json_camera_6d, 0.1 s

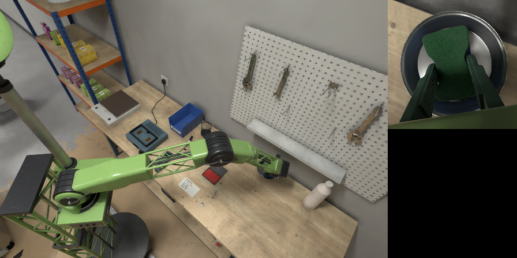R 494 270 1431, 7 21 98, 99 9 -9, 44. Base. Camera 1299, 0 -65 -76
{"arm": {"position": [0.494, 0.270, 1.431], "rotation": [0.107, -0.973, 0.204, 0.992, 0.091, -0.087], "gripper": 0.044}, "base": [0.000, 0.000, 0.000]}

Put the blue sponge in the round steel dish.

{"arm": {"position": [0.494, 0.271, 1.431], "rotation": [0.107, -0.973, 0.204, 0.992, 0.091, -0.087], "gripper": 0.070}, "base": [0.000, 0.000, 0.000]}
